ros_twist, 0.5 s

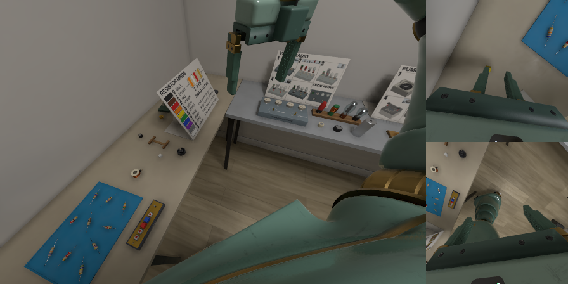R 341 -230 462, 0 0 -100, 0 -100 0, 110. L 300 598 77, 11 -5 -99, -37 -93 0, 34. Base. Camera 124 -31 604, 58 -26 -77, -41 -91 0

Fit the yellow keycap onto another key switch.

right_twist: {linear: {x: 0.000, y: 0.000, z: 0.000}, angular: {x: 0.00, y: 0.00, z: 0.00}}
right_gripper: {position: 0.110}
left_twist: {linear: {x: -0.003, y: 0.040, z: -0.044}, angular: {x: 0.00, y: 0.01, z: 0.03}}
left_gripper: {position: 0.034}
cmd_vel: {linear: {x: 0.000, y: 0.000}, angular: {z: 0.000}}
